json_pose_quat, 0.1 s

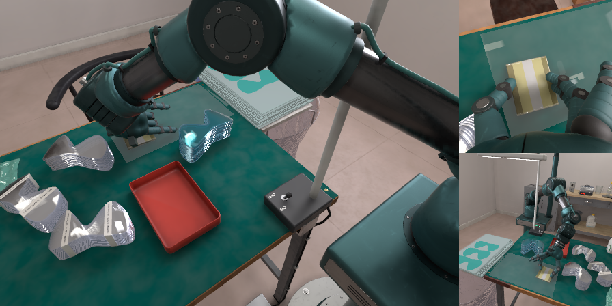R 708 350 26, 56 -26 -79, -30 -95 10, 55, tips 0 -43 144, 35 98 133, 12 25 145, -12 35 146, -35 98 133. Camera 52 489 559, 57 -40 -72, -58 -82 -1
{"arm": {"position": [0.708, 0.350, 0.026], "rotation": [0.096, 0.936, -0.131, 0.311], "gripper": 0.055, "thumb": [0.000, -0.043, 0.144], "index": [0.035, 0.098, 0.133], "middle": [0.012, 0.025, 0.145], "ring": [-0.012, 0.035, 0.146], "little": [-0.035, 0.098, 0.133]}}

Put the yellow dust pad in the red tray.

{"arm": {"rotation": [0.098, 0.936, -0.131, 0.311], "gripper": 0.035, "thumb": [0.000, -0.028, 0.143], "index": [0.035, 0.092, 0.138], "middle": [0.012, 0.020, 0.144], "ring": [-0.012, 0.022, 0.144], "little": [-0.035, 0.092, 0.138]}}
